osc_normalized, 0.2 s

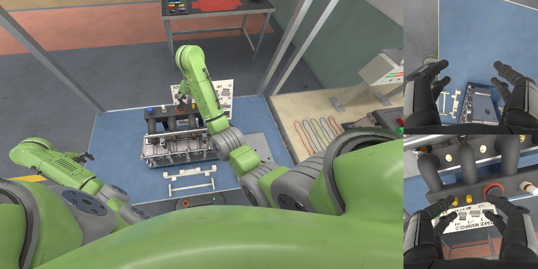R 565 -27 379, 15 2 -99, 18 98 4, 58, tips 19 -37 147, 18 37 147, -18 36 146, -18 -36 147. L 335 518 237, 0 -1 -100, 98 18 0, 84, tips 18 50 146, 18 -50 147, -18 -50 147, -18 50 147. Base. Camera 96 -6 936, 45 -7 -89, -14 -99 0

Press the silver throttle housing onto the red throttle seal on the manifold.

[-0.117, -0.306, 0.023, 0.052, -0.103, -0.231, 0.07, 0.000, 0.000, 0.000, 0.000, 0.000, 0.000, 0.000, 0.000, 0.000, 0.000, 0.000, 0.000, -0.002, -0.002, 0.002, 0.000, 0.000, 0.000, -0.34, 0.000, 0.000, 0.000, 0.000, 0.000, 0.000, 0.000, 0.000, 0.000, 0.000, 0.000, 0.000, 0.000, 0.000, 0.000]
